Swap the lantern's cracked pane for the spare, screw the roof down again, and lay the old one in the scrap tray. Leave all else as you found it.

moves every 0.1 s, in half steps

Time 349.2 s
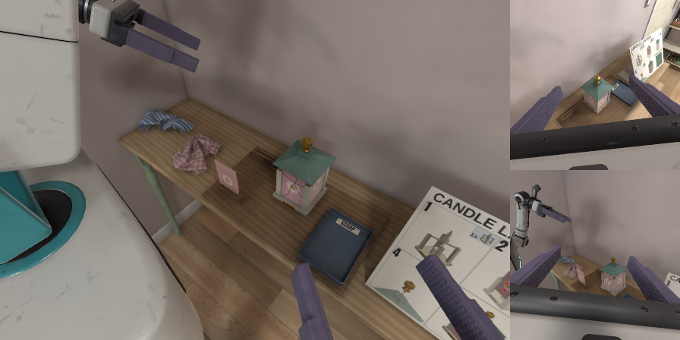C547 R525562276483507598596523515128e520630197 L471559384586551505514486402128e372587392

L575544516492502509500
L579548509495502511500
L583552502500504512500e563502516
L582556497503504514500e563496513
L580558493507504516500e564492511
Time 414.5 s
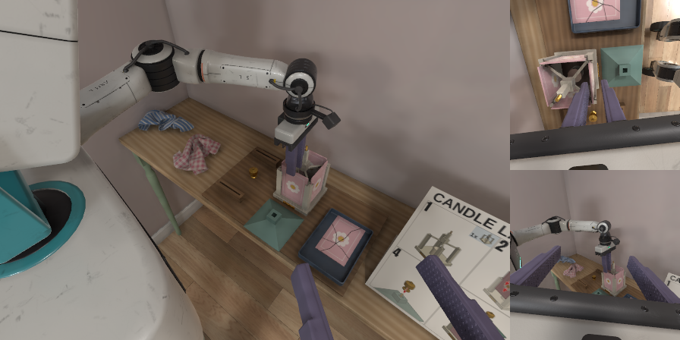C547 R525562276483507598596523515128e520630197 L522635373502600499442500418024e446564384

L483488475497466493500
L480494471495464492500
L479494473495464492500
L481494474497464493500
L481494474497464493504
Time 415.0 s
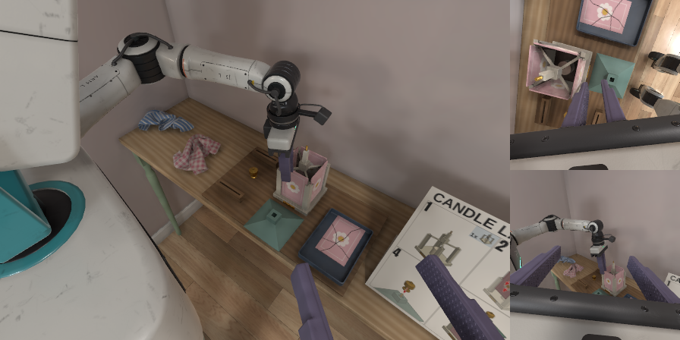C547 R525562276483507598596523515128e520630197 L516632365510600498476501403024e438562388

L483494475498464492500
L485496479499464490506
L487502483500466488500
L490506486501466487504
L492506490501466487500
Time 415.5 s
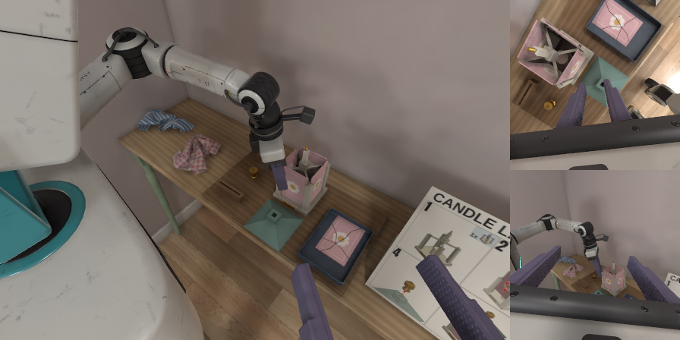C547 R525562276483507598596523515128e520630197 L512632360520598503506502400034e432560391

L495504490504466486505
L494506491504466486500
L494508491504468486505
L493508493504468486500
L494506491504466486505e508492495
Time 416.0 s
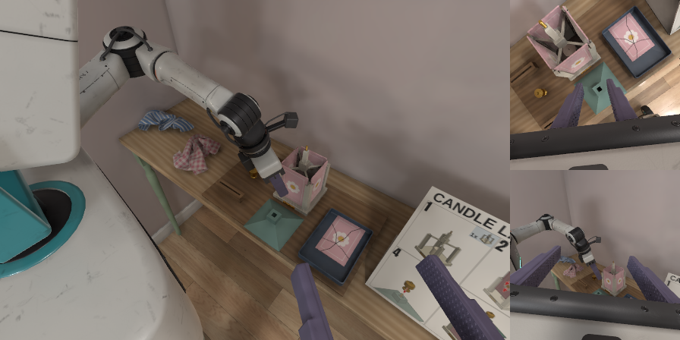C547 R525562276483507598596523515128e520630197 L511634358530594515537502407044e431560392

L494506491504466486500
L494510491505466484500
L491528495507466485500
L492548497508468486500
L497568498511468486500
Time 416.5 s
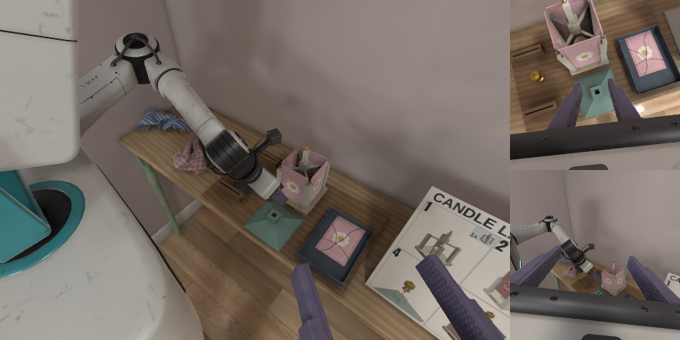C547 R525562276483507598596523515128e520630197 L509642356536587533567500426049e436562390

L497582498513472487505
L497572501509478489500
L499550502507484493500e527534484
L499524502
L500506500501498498505
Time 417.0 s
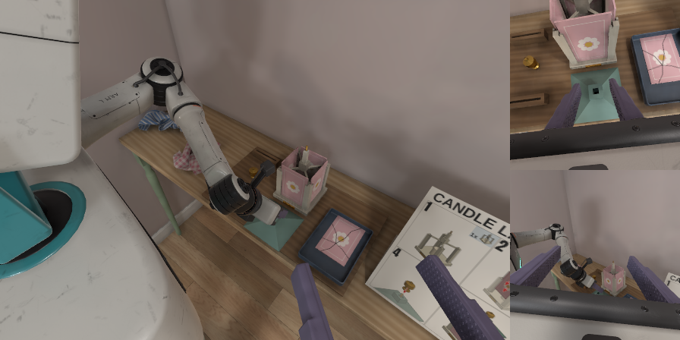C547 R525562276483507598596523515128e520630197 L508656356537582544577500437054e446573385

L500500500500500500497
hold
hold
hold
L499518502
L500534504500500500497
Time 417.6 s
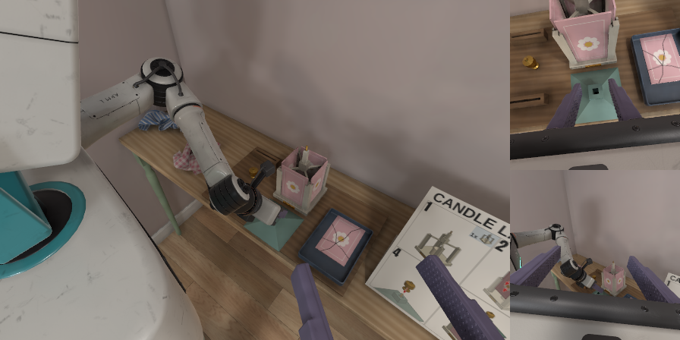C547 R525562276483507598596523515128e520630197 L508658356536582544577500437051e446574385

L501540503500500500507
L502536501
L501532503
L502526504
L502514501
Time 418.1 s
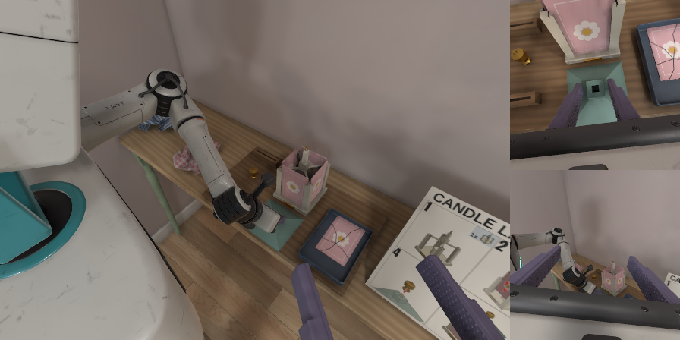C547 R525562276483507598596523515128e520630197 L509667357536582544577500437048e446580384

hold
L500500500
L499500502500500500477
hold
L500500500
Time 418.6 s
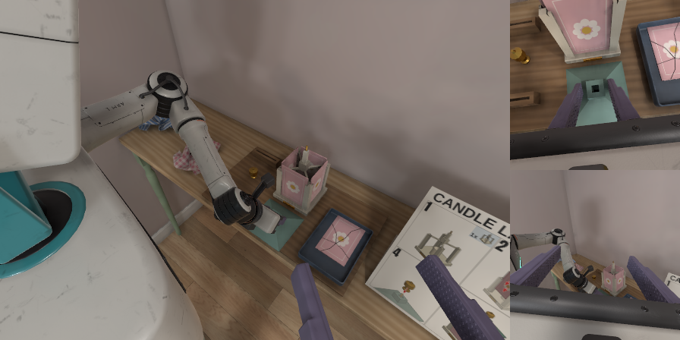C547 R525562276483507598596523515128e520630197 L509667357536582544577500437048e446581384

hold
hold
hold
hold
L500500500500500500493
L500500500500500500504
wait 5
L500478500e502480501
L500454500
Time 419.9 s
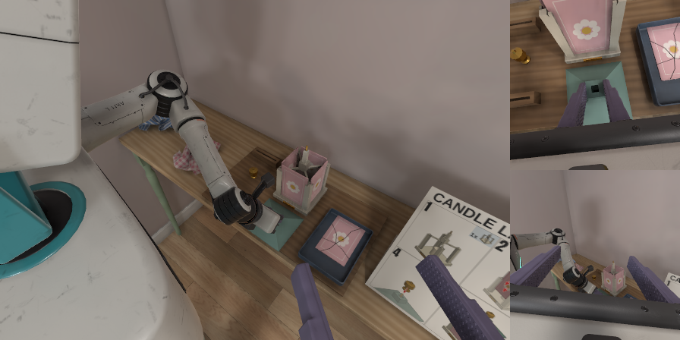C547 R525563276483507598596523515128e520630197 L509666357536582544577500437031e446579384

L500432500
L499420502
L499408502e485444509
Re496500502 L500398500e485436505
L503394499e487436502
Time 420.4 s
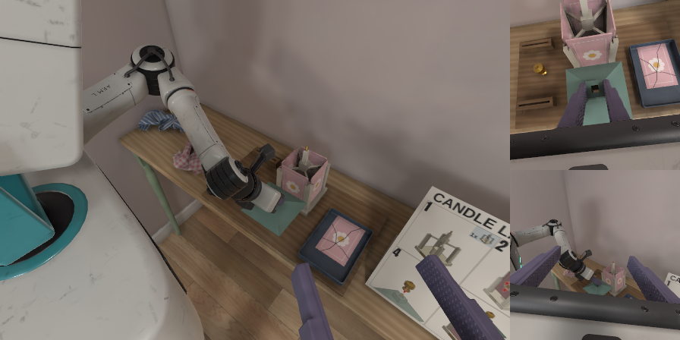C547 R525562276483507598596523515128e520630197 L508643357537582544577499437031e443565386

L503394502e482438503
L513402513e480448502
L524408526e477454502
L535422543
L541438551
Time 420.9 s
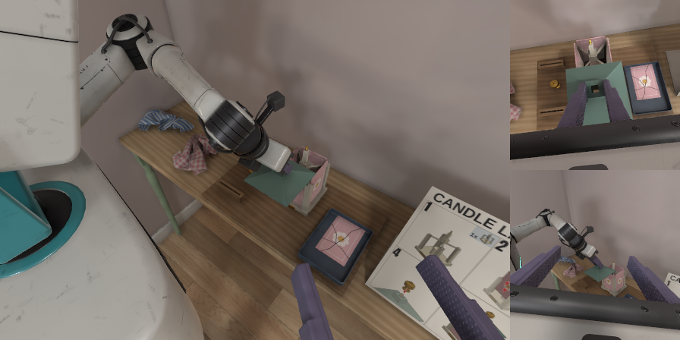C547 R525562276483507598596523515128e520630197 L513617363536582544577500437031e437552387

L536454544
L526468530
L514482516
hold
L499498502
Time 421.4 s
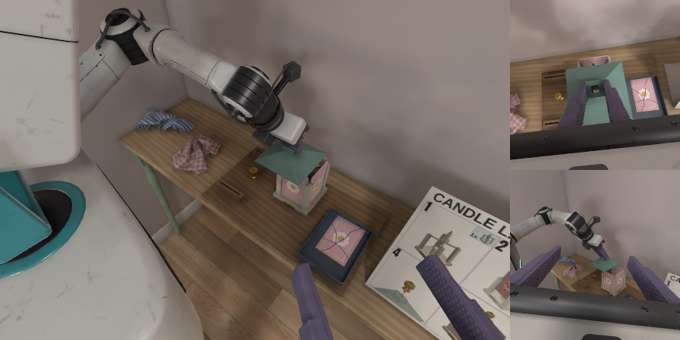C547 R525562276483507598596523515128e520630197 L519610370536582544577500437031e436550387

hold
hold
hold
L516500517
L532500536
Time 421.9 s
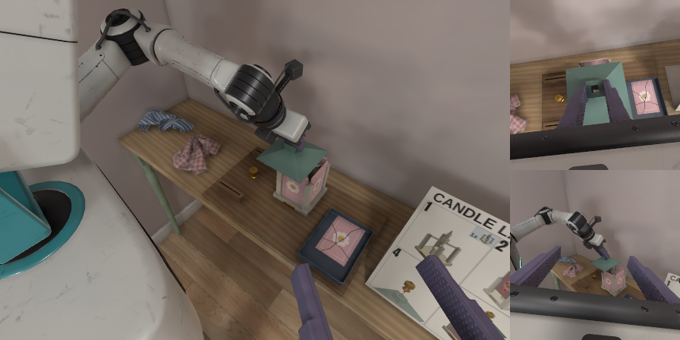C547 R525562276483507598596523515128e520630197 L521610373536582544578500437031e436550387

L544500551
L548502556
L537510546
L525520532
L516528517
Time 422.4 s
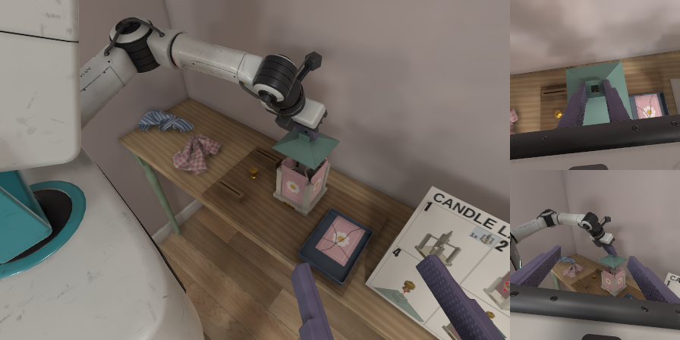C547 R525562276483507598596523515128e520630197 L531613384536582544578500437031e439554387

L507536507e501512503
L504540505
L502542504
L500546500
L500544500
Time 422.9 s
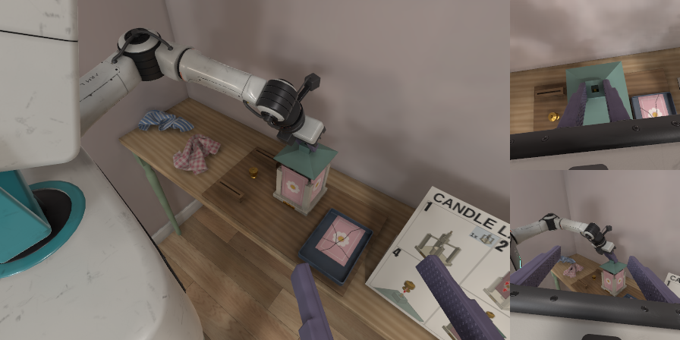C547 R525562276483507598596523515128e520630197 L532625385536582544577500437031e440559387

L500536500
L500524500
L500512500
L500504500500500500519
hold
hold
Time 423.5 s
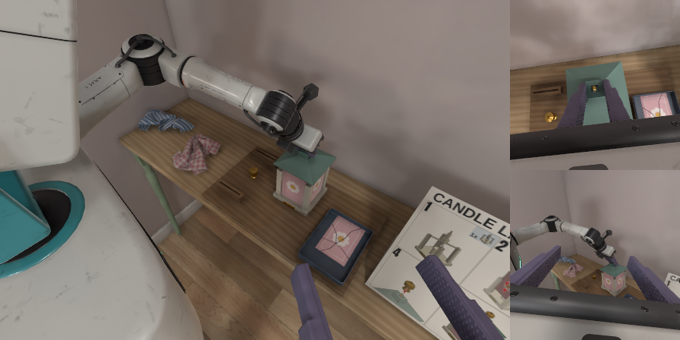C547 R525562276483507598596523515128e520630197 L532629385537582544577500437031e441562387

hold
hold
L500500500
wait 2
L495480497497498501500
L489458491496492502500
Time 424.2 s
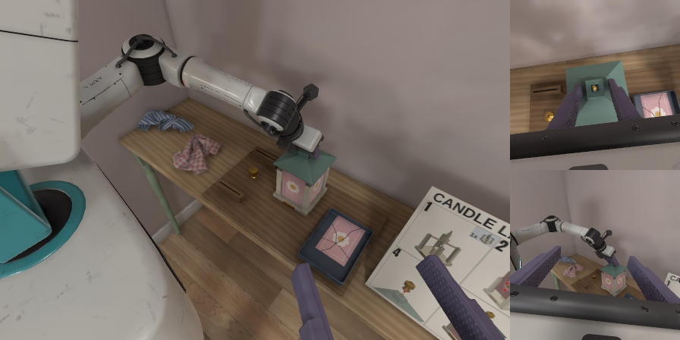C547 R525562276483507598596523515128e520630197 L532628385536582544578499437050e440561387

L479446492495486504500
L469450497492482505503
L455470512487476506500
L445496527484472507497
L443506535484470507500e473496514
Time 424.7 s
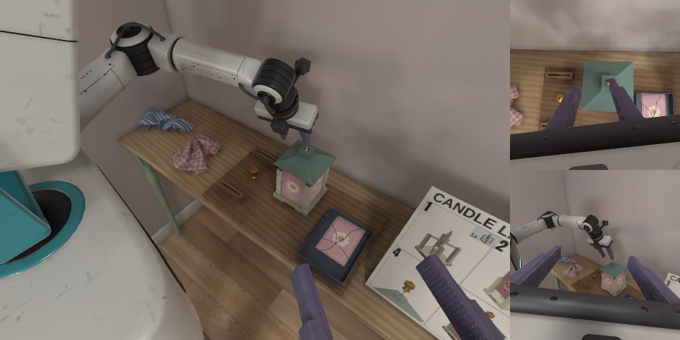C547 R525562276483507598596523515128e520630197 L523619386526587542587498451054e437557388

L443508535483470508500
L444506534483470508500
L445510532484470507493
L448514531482470506500
L450520528482470506500
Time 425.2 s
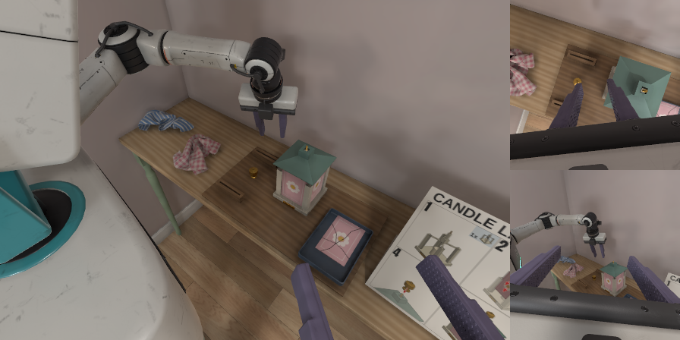C547 R525562276483507598596523515128e520630197 L508621395509594533597498478046e428558393

L459532524483470504500
L467544519485468502500
L470550519484468499500
L471552517484470499500
L473554516485470498500
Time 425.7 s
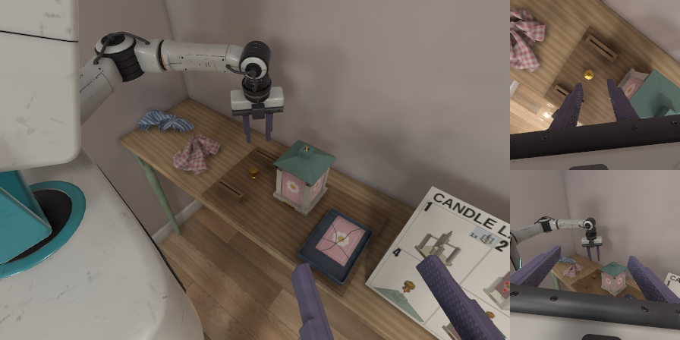C547 R525562276483507598596523515128e520630197 L498631401500598518600498508046e422565396

L476558516485470498500
L481566512485470498500
L488574509488468497500
L493580503490468496500
L497580501492470497500
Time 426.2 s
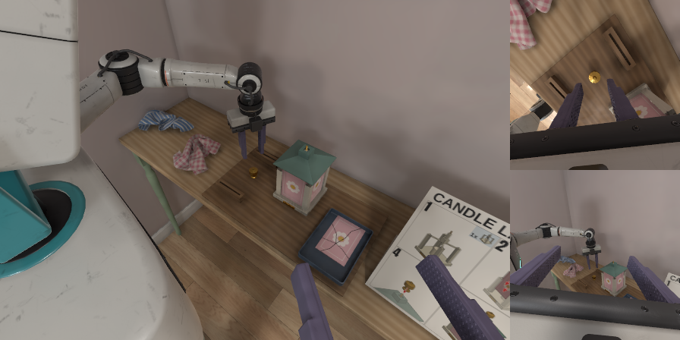C547 R525562276483507598596523515128e520630197 L492652404499600503592499540046e419575397

L498564499495478497500
L501544498497486498500
L501522498498492499500
L501506498
hold
